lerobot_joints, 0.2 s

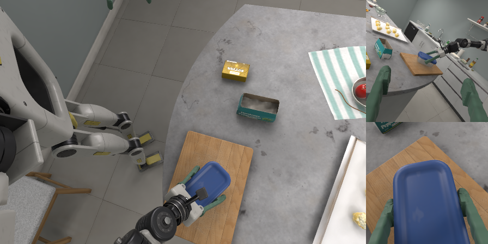R joints 112 108 -128 127 -30 -17 -100, 367 -523 75, 59 14 -80, 24 -97 0, 106. L joints 44 50 -32 115 -48 30 -104, 433 107 279, 0 -99 -12, -93 -4 38, 124. Torso joints 572. Camera 382 -550 786, 2 34 -94, 88 -45 -15
{"right_j1.pos": 111.9, "right_j2.pos": 108.3, "right_j3.pos": -127.5, "right_j4.pos": 127.0, "right_j5.pos": -29.7, "right_j6.pos": -16.7, "right_j7.pos": -100.2, "right_grip.pos": 85, "left_j1.pos": 43.8, "left_j2.pos": 50.0, "left_j3.pos": -31.6, "left_j4.pos": 114.7, "left_j5.pos": -48.2, "left_j6.pos": 29.9, "left_j7.pos": -104.3, "left_grip.pos": 100, "t1.pos": 572.3}

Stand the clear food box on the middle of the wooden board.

{"right_j1.pos": 109.4, "right_j2.pos": 107.1, "right_j3.pos": -127.2, "right_j4.pos": 126.4, "right_j5.pos": -27.2, "right_j6.pos": -16.7, "right_j7.pos": -100.4, "right_grip.pos": 78, "left_j1.pos": 43.8, "left_j2.pos": 50.0, "left_j3.pos": -31.5, "left_j4.pos": 114.8, "left_j5.pos": -48.2, "left_j6.pos": 29.8, "left_j7.pos": -104.2, "left_grip.pos": 100, "t1.pos": 571.9}
